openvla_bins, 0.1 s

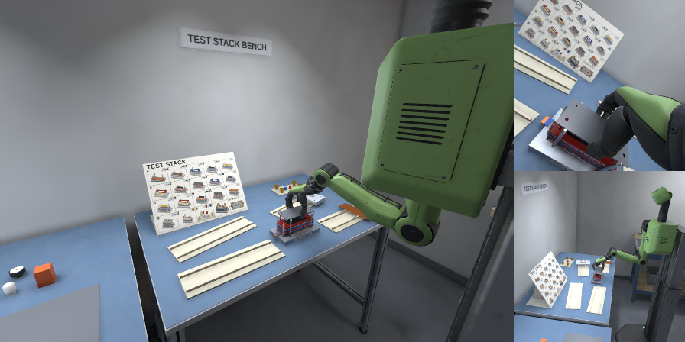R 156 159 939, -7 92 38, -53 -35 77, 53, tips 14 11 124, 24 80 125, 6 80 126, -10 43 56. Base. Camera 559, 1 -95 -32

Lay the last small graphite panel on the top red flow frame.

128 128 129 128 128 128 102 128 128 128 128 128 128 128 128 128 128 128 128 128 128 128
